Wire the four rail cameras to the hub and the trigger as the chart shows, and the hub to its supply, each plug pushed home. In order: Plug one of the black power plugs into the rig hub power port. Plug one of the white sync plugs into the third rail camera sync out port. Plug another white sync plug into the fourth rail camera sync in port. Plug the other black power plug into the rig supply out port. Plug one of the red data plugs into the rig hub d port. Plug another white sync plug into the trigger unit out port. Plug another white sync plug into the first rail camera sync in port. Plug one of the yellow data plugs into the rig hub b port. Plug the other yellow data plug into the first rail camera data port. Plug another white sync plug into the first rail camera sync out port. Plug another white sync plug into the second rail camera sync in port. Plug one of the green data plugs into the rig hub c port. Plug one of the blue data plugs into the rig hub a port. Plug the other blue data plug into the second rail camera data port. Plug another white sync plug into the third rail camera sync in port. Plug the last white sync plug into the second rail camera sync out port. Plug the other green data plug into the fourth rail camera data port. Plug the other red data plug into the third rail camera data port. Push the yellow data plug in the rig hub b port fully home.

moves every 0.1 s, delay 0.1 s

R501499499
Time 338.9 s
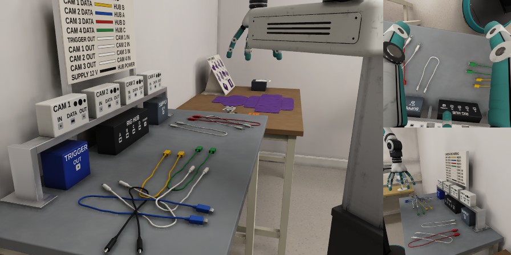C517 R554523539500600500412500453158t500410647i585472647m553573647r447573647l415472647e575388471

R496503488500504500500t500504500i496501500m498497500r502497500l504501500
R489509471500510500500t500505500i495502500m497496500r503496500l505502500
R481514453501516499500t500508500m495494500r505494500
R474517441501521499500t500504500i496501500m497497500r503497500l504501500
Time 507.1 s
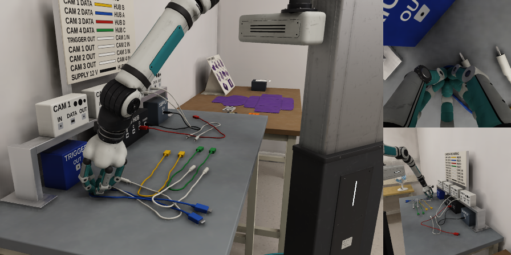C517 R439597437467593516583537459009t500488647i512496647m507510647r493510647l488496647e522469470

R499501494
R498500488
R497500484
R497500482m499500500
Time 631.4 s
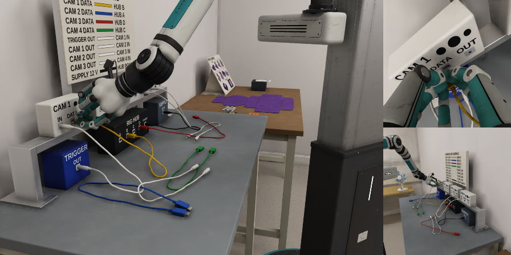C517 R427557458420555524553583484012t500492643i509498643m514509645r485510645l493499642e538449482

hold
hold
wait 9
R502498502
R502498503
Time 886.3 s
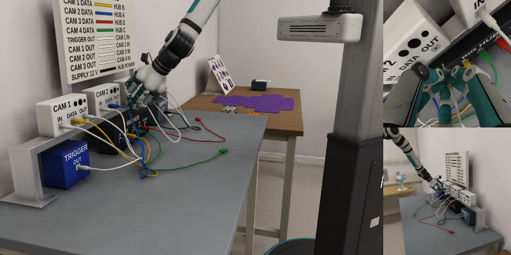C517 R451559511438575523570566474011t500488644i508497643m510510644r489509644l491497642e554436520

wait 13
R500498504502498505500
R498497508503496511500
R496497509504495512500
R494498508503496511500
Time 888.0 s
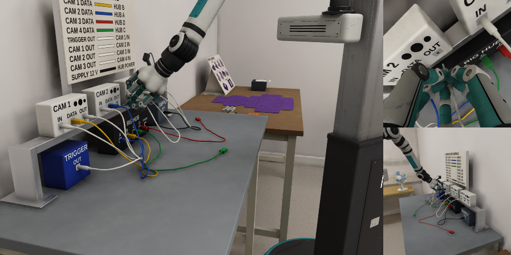C517 R450559513430568523564574479011t500488644i508497643m510510644r489509644l491497642e554436521

R495499505502498508500
R497499502501499504500
hold
hold
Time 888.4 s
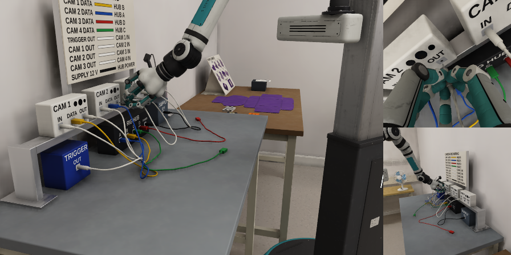C517 R447558515424561522558580483011t500488644i508497643m510510644r489509644l491497642e553438521

hold
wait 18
R500499501
R498499502
R497499502
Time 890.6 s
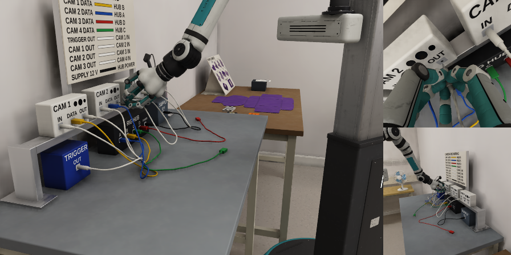C517 R447558515423560522558580483011t500488644i508497643m510510644r489509644l491497642e552438521

R497499502
R498499502
R499498501
hold
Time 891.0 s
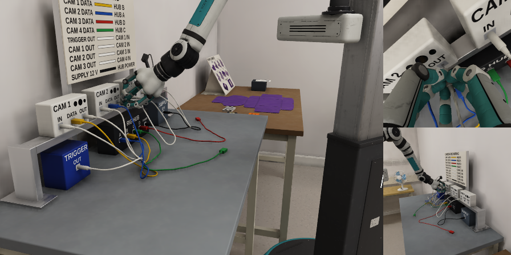C517 R445558516424561522558580483011t500488644i508497643m510510644r489509644l491497642e552439522

hold
hold
hold
hold
hold
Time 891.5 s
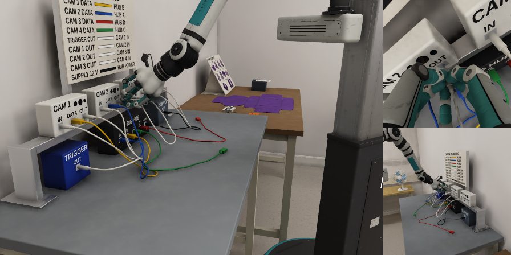C517 R445558516424561522558580483011t500488644i508497643m510510644r489509644l491497642e552439522

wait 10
R500499501t500503499i496502498m494496497r508495496l502501499
R498499501t500505497i493502496m492493494r509493494l505502497
R498499502r510493494
R498500502l506502497
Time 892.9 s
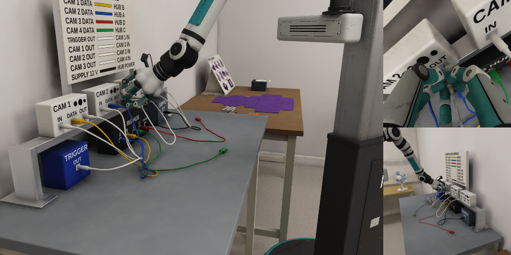C517 R445558516424561522558580483011t500489644i508497643m510510644r489509644l491497642e552439522

R497500502i493502496
R496500502r510492494
R496500502
R496500503
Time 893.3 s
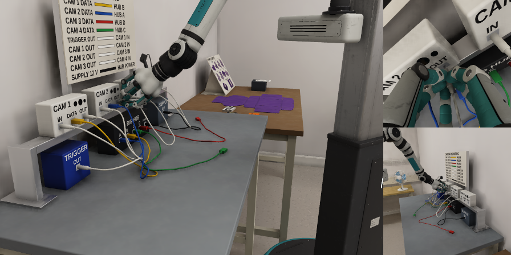C517 R444559516424561522558579483011t500489644i508498643m510510644r489510645l491497642e552440522

Rt500502499i497501498m494496497r507495496l502501499
Rt500496501i504498502m498501500r503501499l496498502
R499499502500500500500t500489503i512496504m503507502r498508501l488496504
R501499502500500499500t500493503i509497504m501505502r500505502l492497504
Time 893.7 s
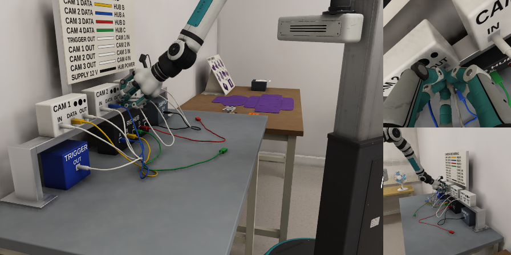C517 R443559516424561522558580483015t500486644i510497643m511512645r489511645l489496643e551440522

R505499501499500498500t500493502i510497503m502507502r498508502l491497503
R508499500499500498500t500494500i508497501m503506501r497507501l493498501
R508499498499501497500t500495500r497504500
R509500498499501496500m502502500
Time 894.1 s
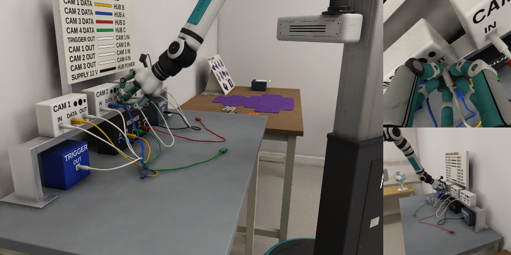C517 R445559516425563522560578482031t500477647i522493647m514519647r486520647l479493646e552439522

R507501499499500496500
R506501500499500497500
hold
hold
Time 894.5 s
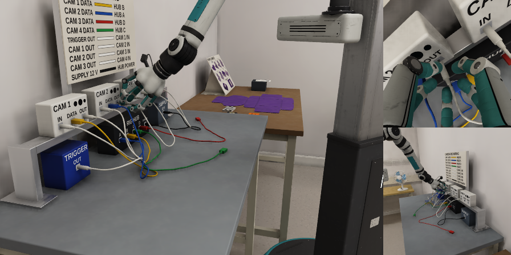C517 R447560515429567521564574481035t500475647i524492647m515520647r485520647l476492646e552437522

hold
hold
hold
R502500501
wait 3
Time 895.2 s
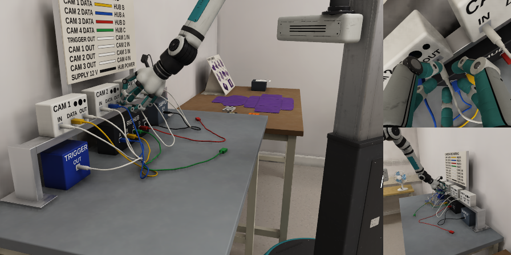C517 R447560515429567521564574481035t500475647i524492647m515520647r485520647l476492646e552437522

R500497501t500504500i497501500m498497500r502497500l503501500
R499495500t500507500i494502500m496494500r504494500l506502500
R498496501t500510500i491503500m494492500r506492500l509503500
R499497501t500506500i489504500m496495500r504495500l510503500
R500498501t500506500i495502500m496495500r504495500l505502500
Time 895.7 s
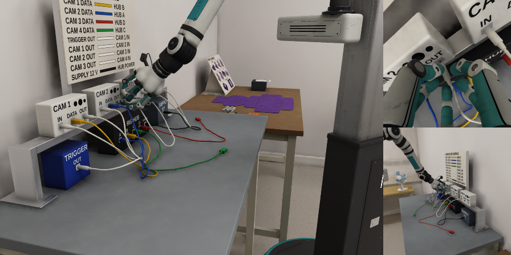C517 R447559515429567521564574481023t500481647i519494647m512516647r488516647l481494647e552437522

R500499501t500505500i494502500m496495500r504495500l505502500
R499499501t500503499i497501498m497496498r503496498l503501498
R498499502t500505496i491503494m494492494r506492494l508503495
R497498502t500502500i498501500m498497499r502497499l502500500
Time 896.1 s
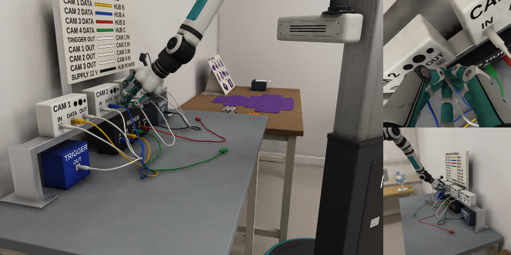C517 R446559516429567521564574481011t500488647i512496647m508511648r492511648l488496647e552437523

R495498503t500503499i496501499m496495498r504495498l503501499
R494497503t500507497i490503495m493490494r508490494l509502495
R493497504t500511493i484505489m488483488r512483488l516504490
R492497504t500509495i486504491m489485489r510484489l513503492
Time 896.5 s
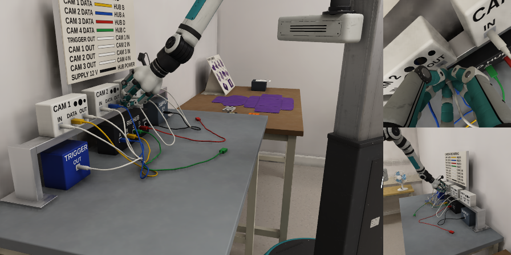C517 R445559516429567521565574481010t500489646i510498646m508512648r492512648l489497646e552438523

R491497505t500507496i488503493m490486490r510485490l511502493
R489497505r510485489l511502493
R488497505t500507495i487502492
R489497505
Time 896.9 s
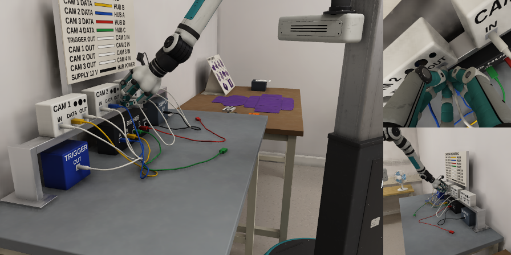C517 R444559516429568521565574481009t500492645i510499645m508512648r491512648l491499644e551439523

Rt500507496i486501492m488483488r512483488l513501493
Rt500508496i485502491m488482487r513482487l514501492
R495497503
R500497501l515501492
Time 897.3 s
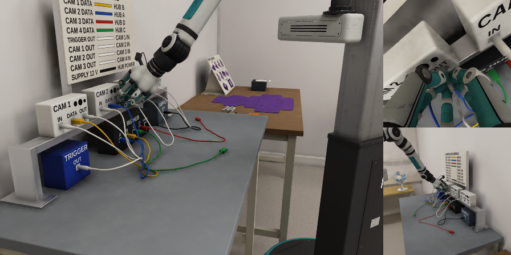C517 R443559517429568521565574481009t500493644i509500644m508513648r491512648l491500644e551440524

R504498500t500506496i488501493m490486490r510486490l511501494
R505499500t500502499i496501498m496495497r504495497l504501498
R505499500t500501500i500501500m500501500r500501500l500501500
R507499499t500500499
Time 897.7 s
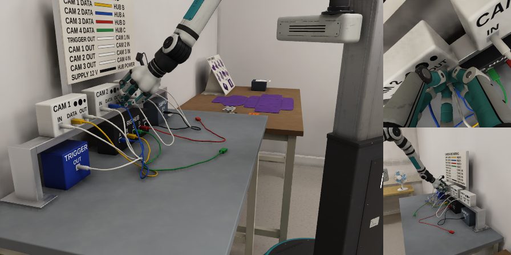C517 R443559517429567521564574481011t500492645i510499645m509513648r490512648l490500645e551439523

R508499499t500501499
R506498499t500499499i500499499l500499499
R504499500t500494501i504497501m501501499r499501499l495496501
Rt500490502i508495501m503504499r497504499l490494502
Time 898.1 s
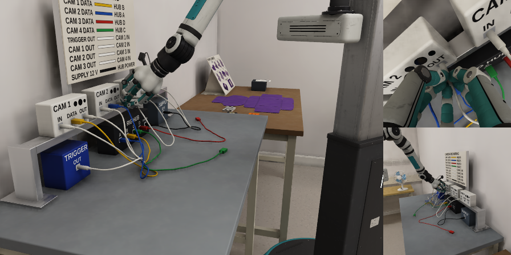C517 R445558516429567521564574481013t500490645i511500645m509514648r490514648l489499645e552437523

Rt500487502i511494501m505506499r495506499l488494502
Rt500489501i511495501m506507499r495507499l489495501
Rt500493500l494497500
hold
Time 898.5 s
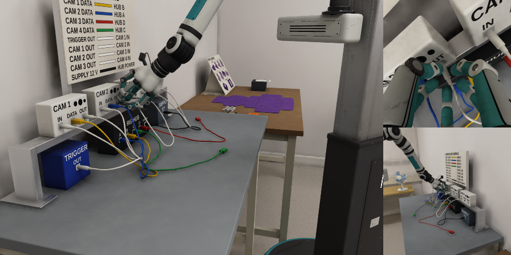C517 R446559516429567521564574481032t500476647i522493646m514520647r486519647l477493646e552437523

R502497500m501501500
R505487499
R509477498500500499500
R518472496499501498500
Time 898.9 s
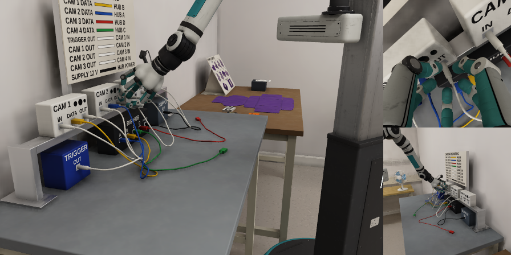C517 R447555515429567521564574481036t500475646i525493647m516521646r485521646l476492646e553435523

R529475494499503496500
R539480494498506495500
R548486494498510494500
R556494495497519494500
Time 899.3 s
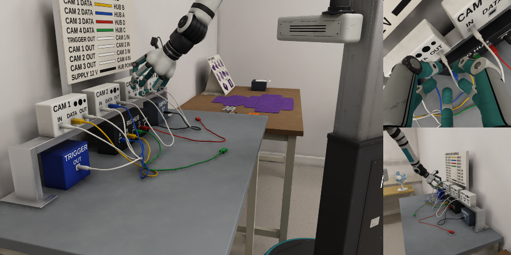C517 R460546513434572524567570475036t500474646i525493647m516521646r485521646l475492646e560422522

R562501495497528494500
R566509498497535494500
R567515501497540495500
R565519502497544497500
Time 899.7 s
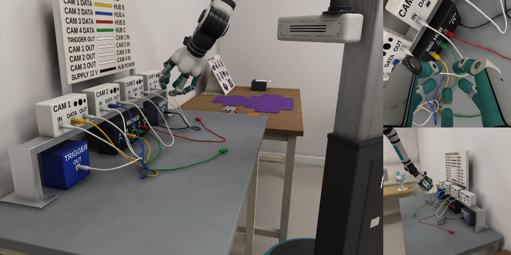C517 R486547512454578544555563445036t500474646i525492647m516521646r485521646l475492646e567416515

R561520501498546498500t500498500i502499499m501501500r499501500l498499500
R554525498500547498500t500497500m501502500r498502500l497499500
R547532495501547498500i502499500m501501500r499501500l498500500
R537538492503547499500t500496500i504498500m502504500r497504500l496499500
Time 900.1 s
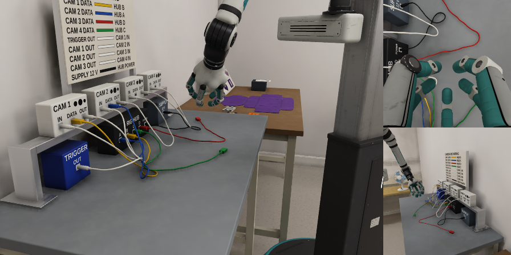C517 R512557512492579561509561421040t500472646i526492646m516522646r484522646l474491646e567422507

R528542492504545499500t500498500i502499500m501502500r499502500l498499500
R520543497503535498500t500495500i505498500m503504500r497504500l495498500
R515541502502524498500t500498500i502499500m502502500r499502500l498499500
R510531504500513499500t500495500i505498500m503504500r497504500l495499500
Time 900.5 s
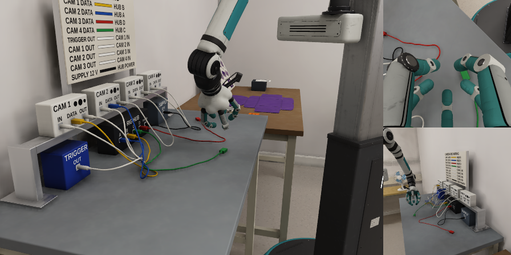C517 R523574509528576559467565432047t500468646i530490646m518526646r482525646l470490646e559442504

R506520504500506500500t500495500i505498500m503504500r497505500l495498500
R503512503r497504500
R502508502
R501504501499501500500m501501500
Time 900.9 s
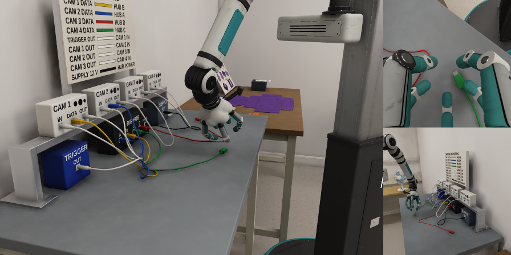C517 R526583511533575557462566435058t500463646i535488646m521529646r478530646l465488646e556452505

hold
R501499501
hold
R501501501500499501500t500501500i499501500m499499500r501499500l501501500
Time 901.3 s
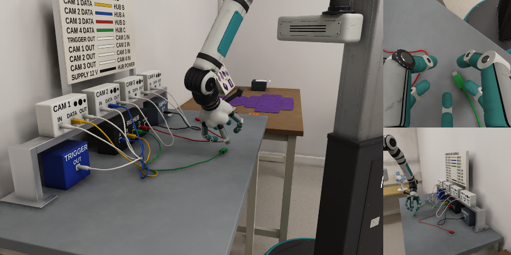C517 R526584511534576556461565435059t500463646i535488646m522530646r478530647l465488646e556453505

R502511502500498501500
R502522503500497500500t500504499i495502498m496495498r504495498l505502498
R502524503t500501500i500500501m500499500r500499500l500500501
R502520502500499500500t500503501i497501501m498498501r502497501l503501501
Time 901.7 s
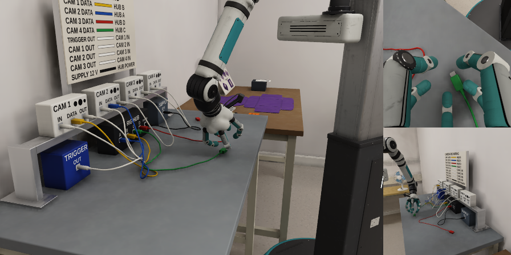C517 R526590511532576557463565434053t500465646i533489645m520528646r480528646l467489645e556456504

R501514501t500503501i498501501m499498501r501498501l502501501
R500509500t500504500i495501500m498497500r503497500l505501500
R500506499t500506500i495502500m497496500r503496500l505502500
R500506499t500507500i494502500m496497501r504496501l506502500
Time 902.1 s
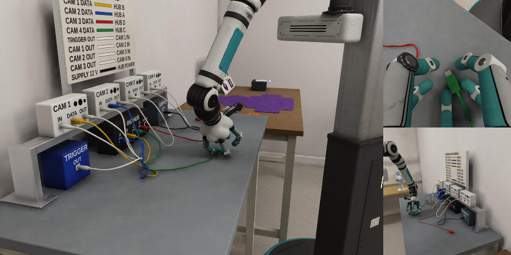C517 R526595511531576557463565434045t500468647i530490647m519523646r481523646l470490647e556463504

R500505499t500509500i492503500m494496501r505496501l508503500
R500504499t500506500i494502500m496500501r504500501l506502500
R501504500t500507500i493502500m499504501r501504501l507502500
R501504501t500505500i495502500l505502500
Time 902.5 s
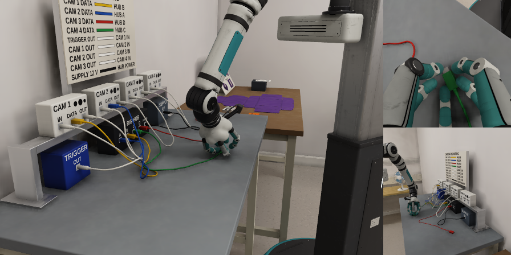C517 R525597510531576557463565434028t500478647i523493647m516515645r484515645l477493647e556465504

R502505501t500505500i494502500l505502500
R502505501t500505500i494502500l506502500
R502504501t500501499i498501499m498506502r502505502l502501499
R503502501t500503497i495502496m495502500r505502500l506502496
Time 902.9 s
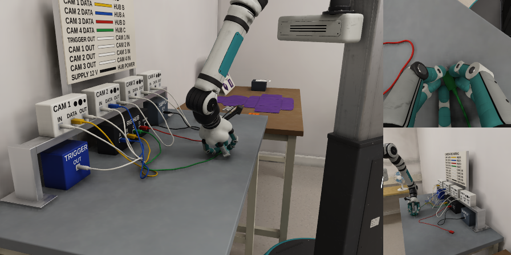C517 R525597510531576557463565434022t500484647i516495647m516513644r484513644l483495647e556466504

R502500501t500504497i493502495m494500499r507500499l507502495
R502498501
R501495502
R501493502
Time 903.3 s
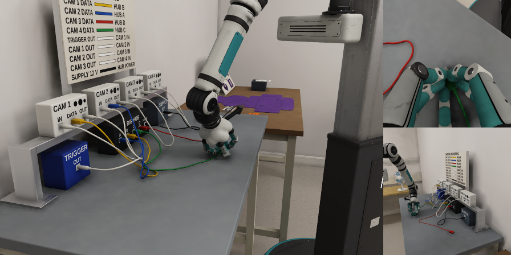C517 R525597509531576557463565434019t500487644i511497643m515513644r485513644l489497643e556466503

R500491501
R500490501
R500489501
R501491502
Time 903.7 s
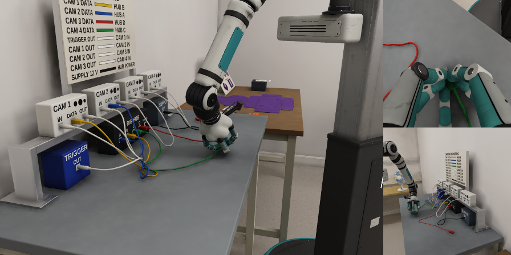C517 R525594510531576557463565434019t500488644i511497643m515513644r485513644l489497643e556462504

R501493501
hold
R501498500
hold
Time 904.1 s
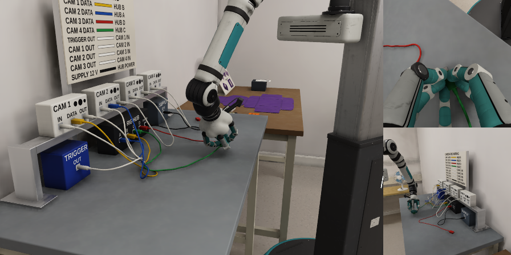C517 R525591510531576557463565434019t500488644i511497643m515513644r485513644l489497643e556460504

R501499501
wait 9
R499487508500498500500t500502498i497501498m493498497r507497497l503500498
R496475516501495500500t500507496i491503494m489493494r511492493l509502494
R491467523501491500500t500509494i487504491m487489491r514489490l513504492
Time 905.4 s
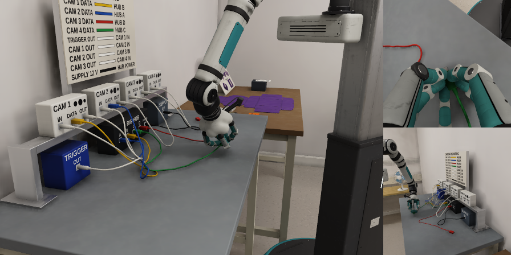C517 R525590511531575558464566434019t500488644i511497643m515513644r485513644l490497642e556458504

R489465529502487499500t500509495m487490491
R486467534502480499500l510502494
R484471539502473499500
R482474542503468500500
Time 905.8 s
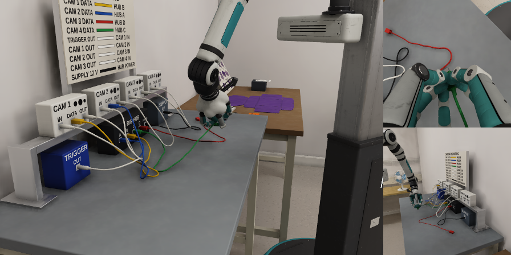C517 R520576523519574564478567429014t500491642i508499641m514510643r485511643l493500640e556443509

R481476542503466501500
R483480538503468501500
R487485531503473500500
R493492518502484500500t500506496
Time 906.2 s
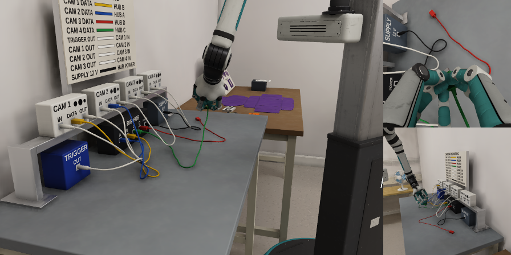C517 R511566540487572568512569429014t500491642i508499641m514510643r485510643l493500640e559428516

R498497506
R500499501500499501500
R501499500
hold
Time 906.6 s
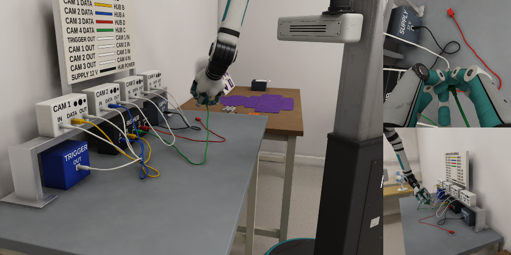C517 R509564545478571567522570432014t500491642i508499641m514510643r485510643l493500640e559425518

hold
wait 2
B500499500
B501497500
B502495500
